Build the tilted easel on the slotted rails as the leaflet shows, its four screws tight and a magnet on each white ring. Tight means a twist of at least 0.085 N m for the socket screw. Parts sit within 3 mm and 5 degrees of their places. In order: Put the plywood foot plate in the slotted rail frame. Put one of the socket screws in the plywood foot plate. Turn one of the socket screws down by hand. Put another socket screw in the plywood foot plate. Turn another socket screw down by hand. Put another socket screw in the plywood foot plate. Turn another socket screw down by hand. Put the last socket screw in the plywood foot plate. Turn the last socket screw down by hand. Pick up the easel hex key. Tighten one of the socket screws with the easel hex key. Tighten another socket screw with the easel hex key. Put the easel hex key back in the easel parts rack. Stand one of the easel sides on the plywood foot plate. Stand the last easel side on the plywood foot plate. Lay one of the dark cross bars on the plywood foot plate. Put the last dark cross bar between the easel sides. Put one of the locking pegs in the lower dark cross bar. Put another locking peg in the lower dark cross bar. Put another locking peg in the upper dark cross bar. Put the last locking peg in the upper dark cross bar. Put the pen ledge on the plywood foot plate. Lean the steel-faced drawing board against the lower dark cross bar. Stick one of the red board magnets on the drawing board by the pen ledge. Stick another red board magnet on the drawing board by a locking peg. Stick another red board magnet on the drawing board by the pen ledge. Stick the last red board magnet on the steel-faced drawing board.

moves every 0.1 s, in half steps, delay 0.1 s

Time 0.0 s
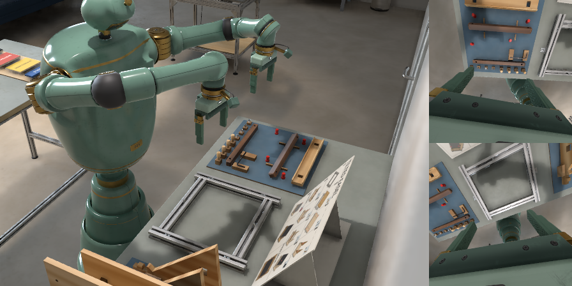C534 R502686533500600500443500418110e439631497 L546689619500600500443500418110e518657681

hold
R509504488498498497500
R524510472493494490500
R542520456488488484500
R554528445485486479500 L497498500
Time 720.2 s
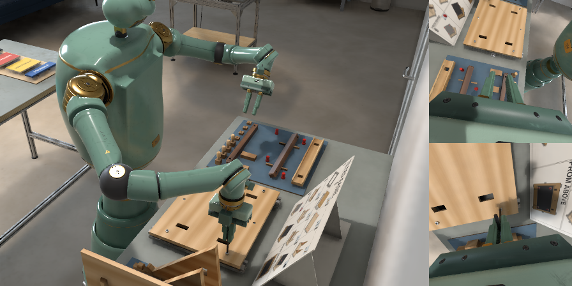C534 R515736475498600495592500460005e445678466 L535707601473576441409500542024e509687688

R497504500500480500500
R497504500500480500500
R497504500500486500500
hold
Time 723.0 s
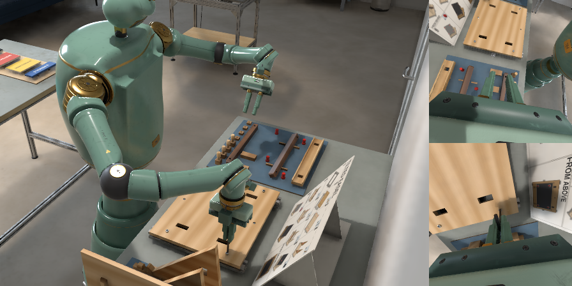C534 R515736475498600494588499452005e445678466 L535707601473576441409500542024e509687688

R499504498503520500500
R498504501500518500500
R497504500500514500500
R497504500500508500500
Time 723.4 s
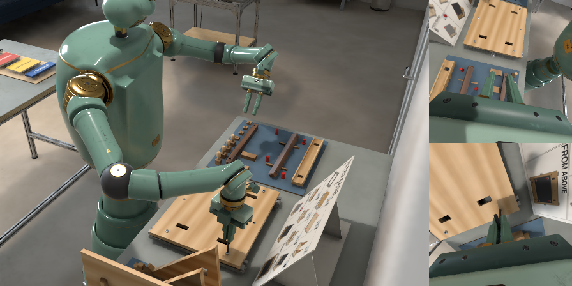C534 R515736475497600495580500440005e445678466 L535707601473576441409500542024e509687688

R497502500
hold
R497500500
R500498500
hold
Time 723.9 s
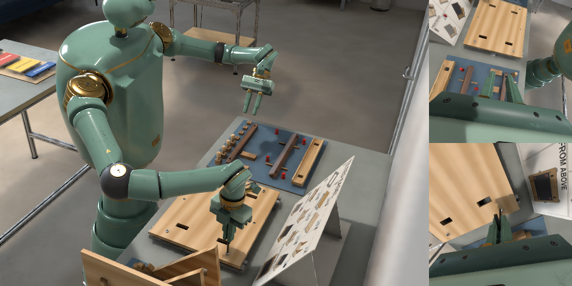C534 R515736475497600496578500437005e445678466 L535708601473576441409500542024e509687688

hold
R500500500
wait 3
R500500500
R500502500
R500504500
hold
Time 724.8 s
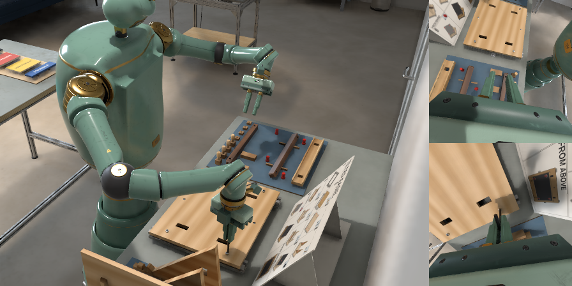C534 R515736475497600496578500437005e445678467 L535707601473576441409500542024e509687688

R500506500500496500500
R500504500500488500500
R499504498500482500500
R497504500500480500500
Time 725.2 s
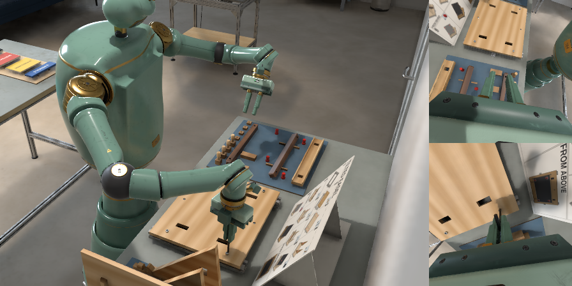C534 R515736475497600495581500442005e446678467 L535707601473576441409500542024e509687688

R497506500500482500500
R497504500500482500500
R499504498500480500500
R499504498500480500500
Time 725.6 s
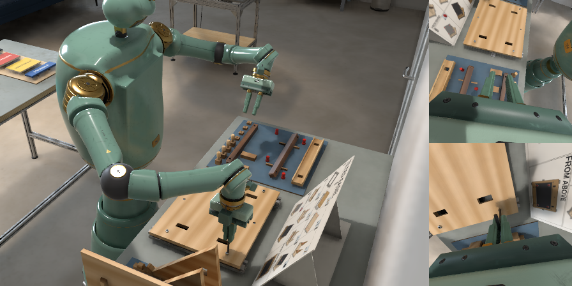C534 R515736475498600495588499453005e445678467 L535707601473576441409500542024e509687688

R499504498500480500500
R497506500500482500500
R498506501500482500500
R498504501500480500500
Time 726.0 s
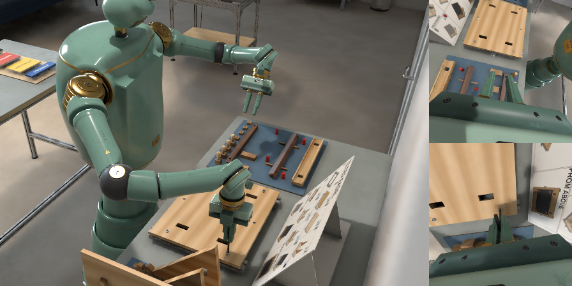C534 R515736475499600495594499466005e444679466 L535707601473576441409500542024e509687688

R499504498501484502500
hold
R498502501498498501500
hold
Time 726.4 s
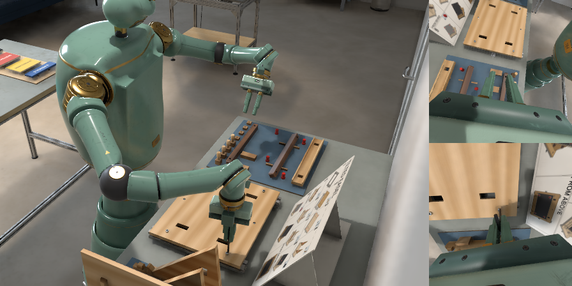C534 R515736475499600495597500474005e444679466 L535708601473576441409500542024e509687688

R500500500
R502498499
R500498497
R500498497
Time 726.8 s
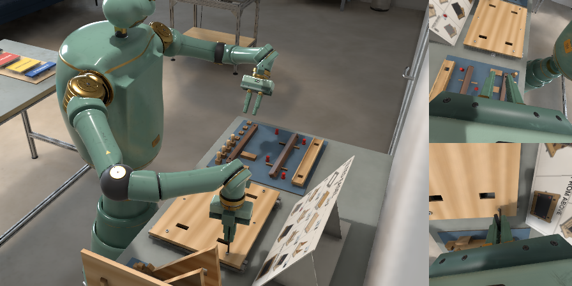C534 R515736475499600494597500474005e445679467 L535708601473576441409500542024e509687688

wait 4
R500500500
R500502500
R501504502
R500506503
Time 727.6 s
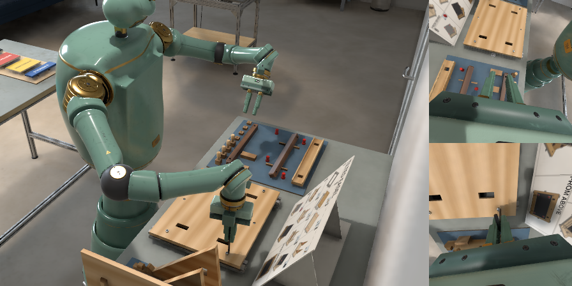C534 R516736474499600494597500474005e445679467 L535707601473576441409500542024e509687688

R498506501502504499500
R498506501502512499500
R500506500501518502500
R498504501501518502500
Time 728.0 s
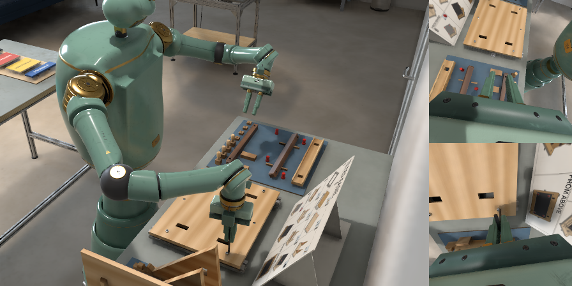C534 R516736474499600494596499471005e445679467 L535707601473576441409500542024e509687688

R498504501500518500500
R497506500502520499500
R497504500500520500500
R497504500500520500500
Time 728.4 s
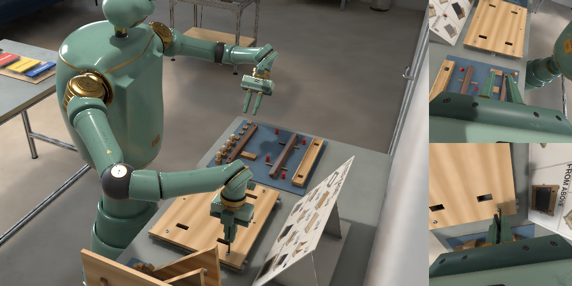C534 R516736474498600495591500458005e445679467 L535707601473576441409500542024e509687688

R500500500500492500500
hold
hold
hold
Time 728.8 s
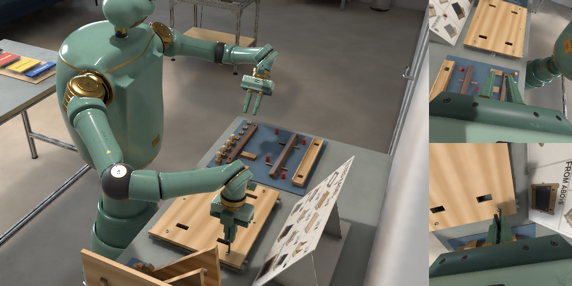C534 R516736474498600495591500458005e445679467 L535708601473576441409500542024e509687688

hold
R497500500
R493498500
hold
R494498502
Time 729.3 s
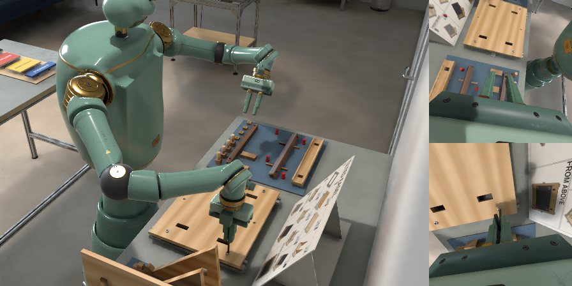C534 R515736474498600495591499458005e445678466 L535708601473576441409500542024e509687688

hold
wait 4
R500500500
R500502500
hold
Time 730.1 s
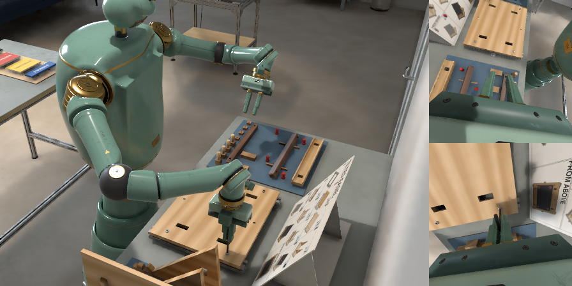C534 R515736474498600495591500458005e444678466 L535707601473576441409500542024e509687688

hold
hold
R498502501
hold
hold
R500502500
R500504500
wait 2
R501502502500502500500
R501502502500508500500
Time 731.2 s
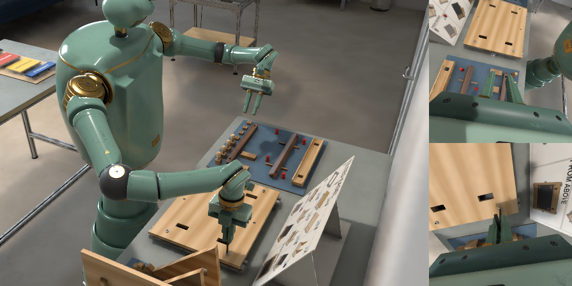C534 R515737474498600495591500458005e444679466 L535707601473576441409500542024e509687688

R500502500502514499500
R500504500502518499500
R500502500502520499500
R501502502500520500500
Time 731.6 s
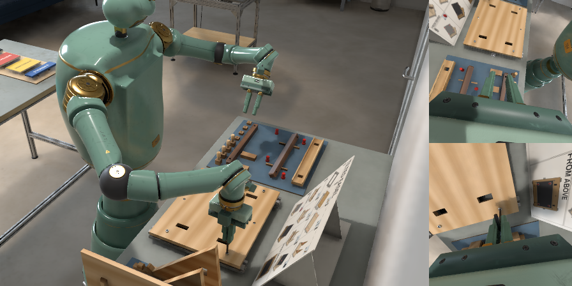C534 R514737474497600495587500450005e445678466 L535707601473576441409500542024e509687688

R501500502500518500500
R501500502500518500500
R498502501500520497500
R498502501500520497500
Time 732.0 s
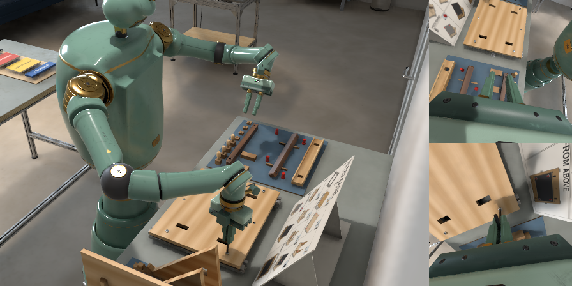C534 R515737474496600495580500440005e445678467 L535707601473576441409500542024e509687688

R500504500502518499500
R501504502501518502500
R501504502500520500500
R501502502500520500500
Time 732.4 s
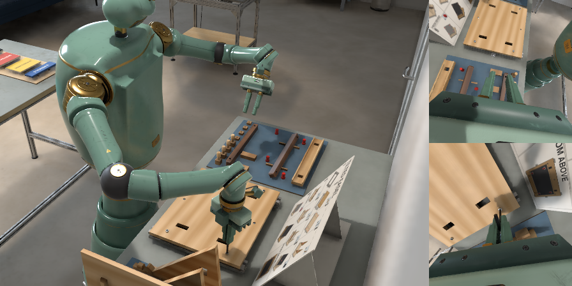C534 R515737474496600496569500428005e445678467 L535707601473576441409500542024e509687688

R500504500502518499500
R500504500502518499500
R498504501500520497500
R498502501500520497500
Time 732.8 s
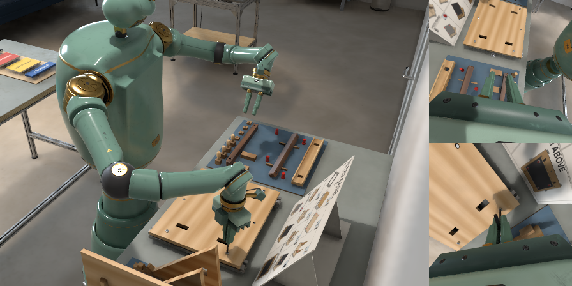C534 R515737474495600496559500419005e446677467 L535707601473576441409500542024e509687688

R500502500502518499500
R501504502501518502500
R501504502500520500500
R501504502500520500500
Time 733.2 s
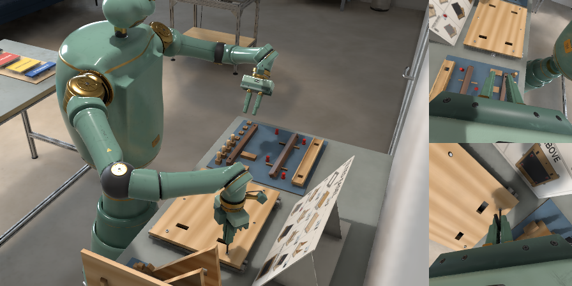C534 R514737475495600497547500412005e446677466 L535707601473576441409500542024e509687688

R501502502502520499500
R501504502502518499500
R501504502502518499500
R500502500502514499500
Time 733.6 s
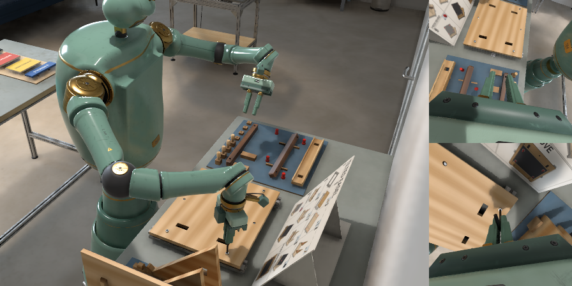C534 R515737475494600498534500406005e446677467 L535707601473576441409500542024e509687688

R500502500502510499500
R501502502500508500500
R500504503499508498500
R500504503500506497500
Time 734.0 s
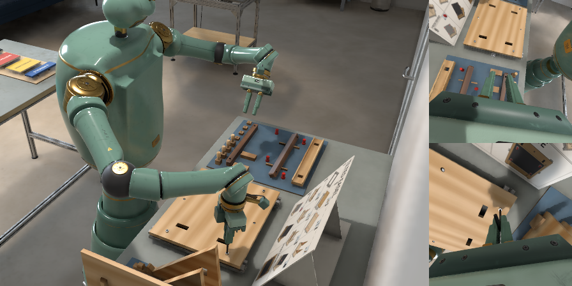C534 R515737475494600498526500404005e446676467 L535707601473576441409500542024e509687688

R501502502502506499500
R500504500503506500500
R500504500502506499500
R501504502500508500500
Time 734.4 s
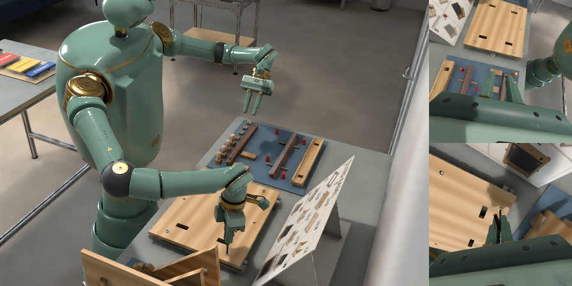C534 R515737475494600498522500402005e446676466 L535707601473576441409500542024e509687688

R501502502500508500500
R501504502502506499500
R501504502502506499500
R500504500502506499500
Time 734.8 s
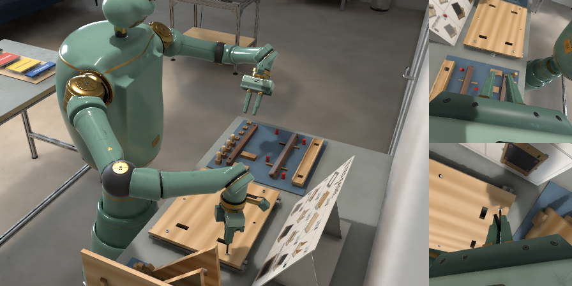C534 R515737475494600498518499402005e446676466 L535707601473576441409500542024e509687688

R500502500502506499500
R500504500502508499500
R501504502500508500500
R501504502500506500500
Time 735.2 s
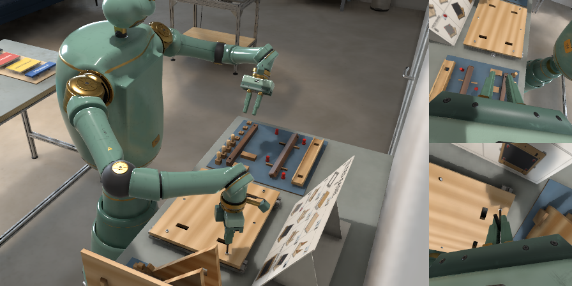C534 R515737475494600499513500401005e446676466 L535707601473576441409500542024e509687688

R501504502502506499500
R501504502502508499500
R500502500502508499500
R500504500502506499500
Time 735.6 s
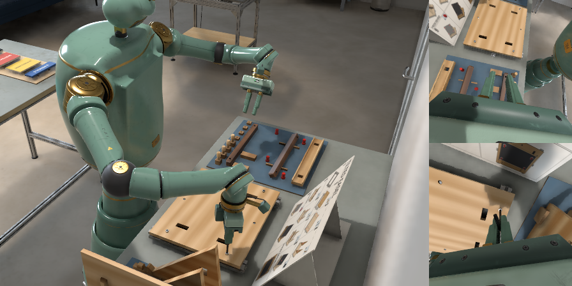C534 R515737475494600499508499400005e446676466 L535707601473576441409500542024e509687688

R500504500502506499500
R501504502500508500500
R501504502500508500500
R501504502500506500500
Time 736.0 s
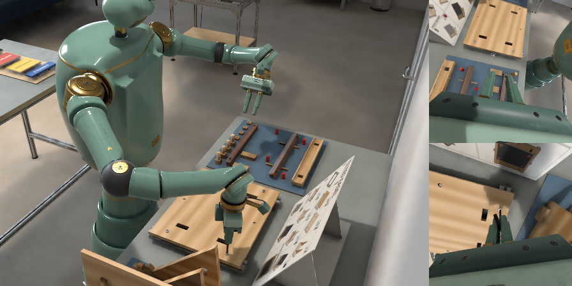C534 R515737475494600499504499400005e446676466 L535707601473576441409500542024e509687688

R501502502502506499500
R501502502502508499500
R501504502502508499500
R501502502502508499500
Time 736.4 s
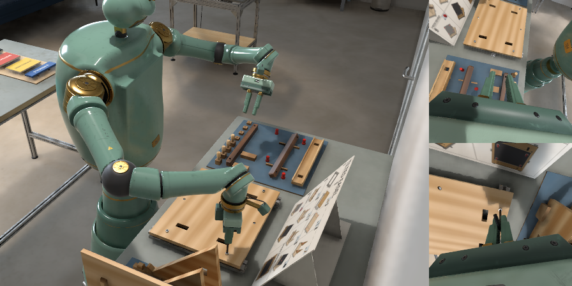C534 R515737475494600499499499400005e446675466 L535707601473576441409500542024e509687688

R501502502502508499500
R501504502502506499500
R501502502502506499500
R501502502502508499500
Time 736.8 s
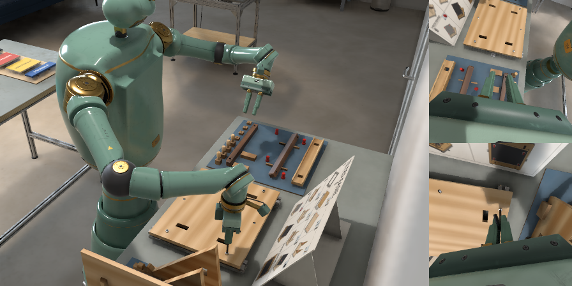C534 R515737475494600499495499400005e446675466 L535707601473576441409500542024e509687688

R501502502502508499500
R501504502502508499500
R501504502502508499500
R501502502502506499500
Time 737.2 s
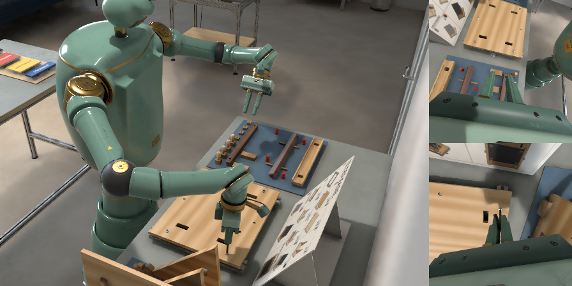C534 R515737475494600500490499401005e446675466 L535707601473576441409500542024e509687688

R501502502502506499500
R501502502502508499500
R501504502502508499500
R501502502502508499500
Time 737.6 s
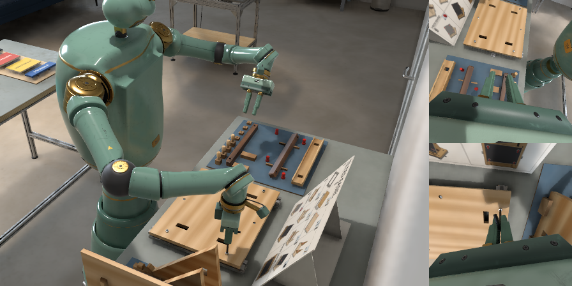C534 R515737475494600500485499401005e446675466 L535707601473576441409500542024e509687688

R501504502500508500500
R501504502500506500500
R501502502502506499500
R500500500500500500500
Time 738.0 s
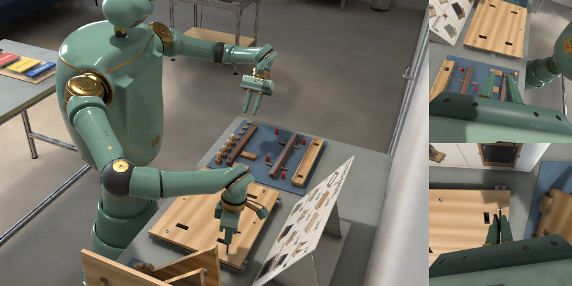C534 R515737475494600500481499402005e446675466 L535707601473576441409500542024e509687688

hold
hold
hold
hold
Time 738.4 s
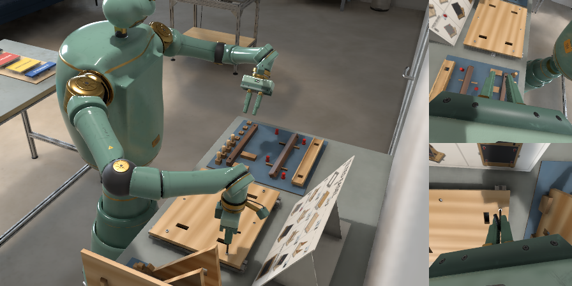C534 R515737475494600500481499402005e447675466 L535707601473576441409500542024e509687688

hold
R500502500
hold
R500504500
hold
R500504500500504500500
R500504500500508500500
R500504500500510500500
R500504500502510499500
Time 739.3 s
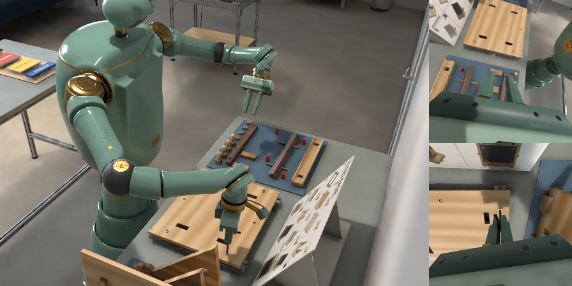C534 R515737475494600500480498402005e447675466 L535707601473576441409500542024e509687688

R500504500502508499500
R500506500500506500500
R500504500500506500500
hold
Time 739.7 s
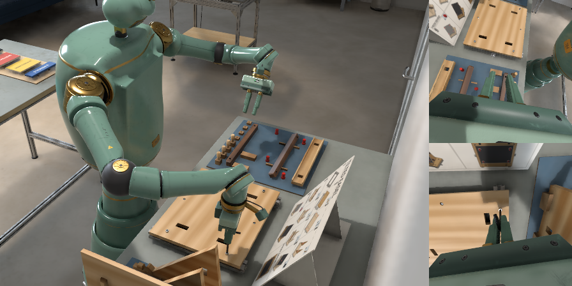C534 R515737475494600500474499403005e447675466 L535707601473576441409500542024e509687688

R500504500500504500500
R500504500500504500500
R501504502500506500500
hold
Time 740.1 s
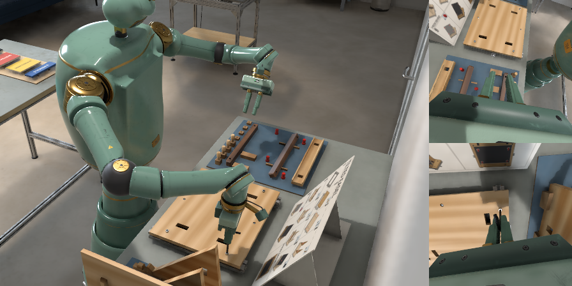C534 R515737475494600500472498404005e447675466 L535707601473576441409500542024e509687688

R500504500502504499500
R500504500502504499500
hold
R500504500500506500500
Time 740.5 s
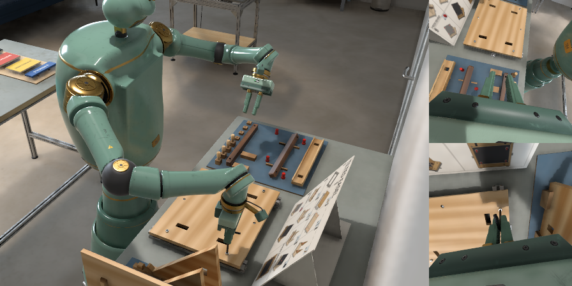C534 R515737475494600501470499405005e447675466 L535707601473576441409500542024e509687688

R501504502500508500500
R501504502500510500500
R500504500502512499500
R500504500502512499500
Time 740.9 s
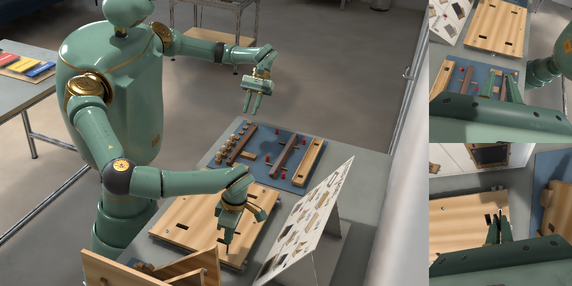C534 R515737475494600500466498406005e447674466 L535707601473576441409500542024e509687688

hold
R501504502500506500500
hold
R500504500502504499500
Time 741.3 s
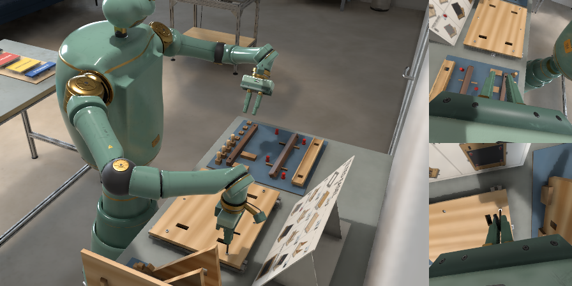C534 R515737475494600501461498408005e447674466 L535707601473576441409500542024e509687688

R500500500500500500500
hold
hold
hold
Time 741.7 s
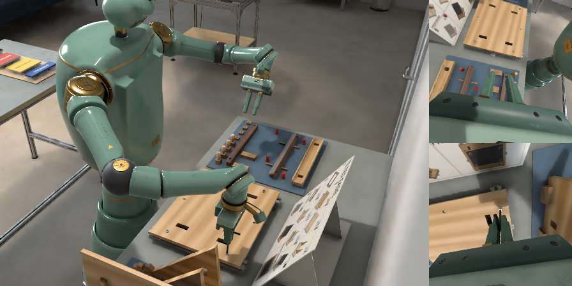C534 R515737475494600501461498408005e447674466 L535708601473576441409500542024e509687688

hold
R500496500500498500500
R500492500500496500500
R500488500
R498484501
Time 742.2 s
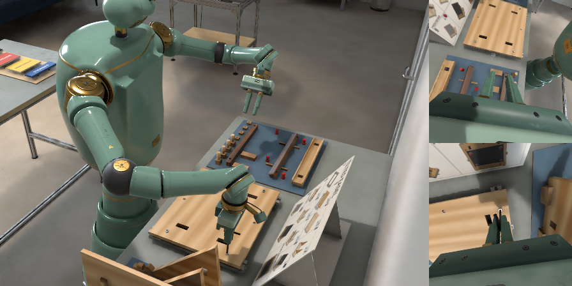C534 R515737475493600501462498408005e447674466 L536708601473576441409500542024e509687688

R498480501
R498484501
R500488500
R500490500
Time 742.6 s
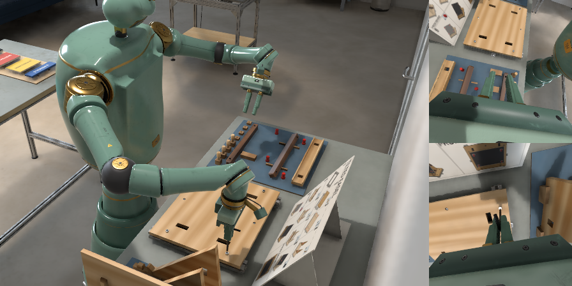C534 R515734475494600500462498407005e446673466 L535707601473576441409500542024e509686688

R497492500
R497494500
hold
hold
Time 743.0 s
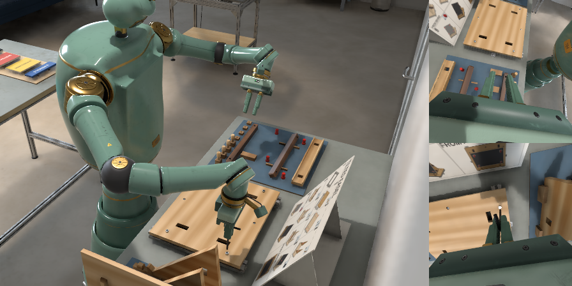C534 R515732475494600501462498407005e446672465 L535707601473576441409500542024e509687688

hold
R503490520503500498500 L498498494
R505482544508500494500 L496498488
R505474564511502492500 L496498481498500501500
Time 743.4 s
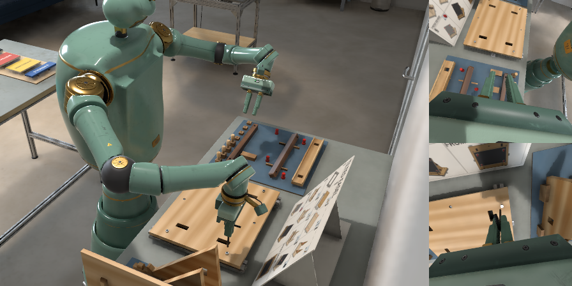C534 R515731478495600502462500407005e446672466 L535707600473576441409500542024e509687688

R506468575516504491500 L494496475
R508464581517504490500 L494496475497500500500
R509464583516502491500 L494498475497500500500
R509464583516502491500 L494500475497500502500
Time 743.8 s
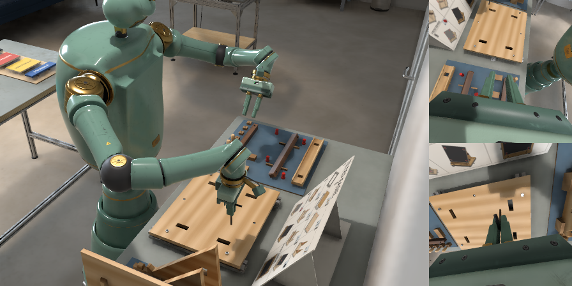C534 R517725493502599512461512409005e446670465 L534707595473575440409500542024e511687685

R509466583517502490500 L495498476
R510468584517502490500 L495496476498500501500
R508470584520502490500 L495496476497500500500
R510474587521502492500 L495498476
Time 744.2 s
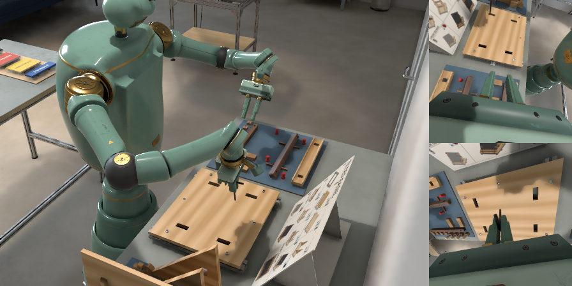C534 R520718511510597524461525412005e449670466 L533707590472574439409500542024e512689681

R510482587523500491500 L494498475498500501500
R512486586523498491500 L495496476497500502500
R512486586524498492500 L494496475
R512484586524500492500 L497498475497500500500
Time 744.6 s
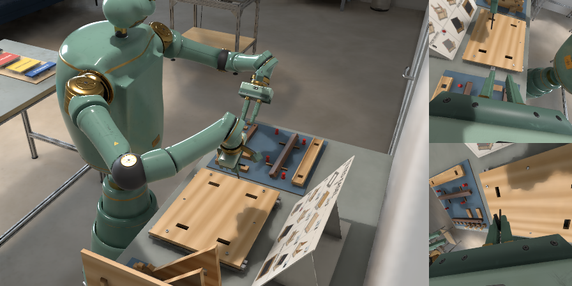C534 R522714530516591539463542417005e452672469 L532706584471573438409500542024e513690677

R510484587526500491500 L497498475
R511484589524498489500 L494498475498500501500
R511482592523498491500 L494496475498498501500
R511482592524500492500 L495496476496498501500
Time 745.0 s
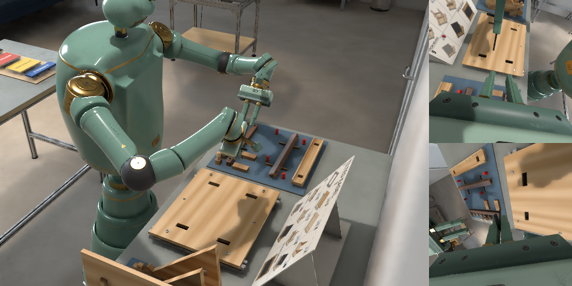C534 R525711549520582554467558425005e457677474 L531706579470572437409500542024e515691673

R512484586524500492500 L493496478
R507488567518500491500 L494496482
R505492544511500494500 L498496487
R502496523506500498500
